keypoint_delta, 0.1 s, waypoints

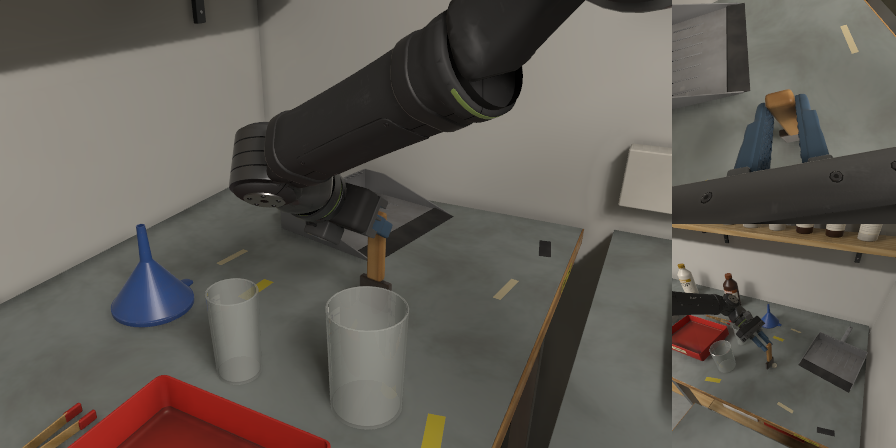R 44 326 706, 51 59 62, 77 0 -64, 23. Camera 457, -1 42 91, 100 1 0

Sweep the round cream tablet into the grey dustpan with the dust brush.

R521500527518500485483500514
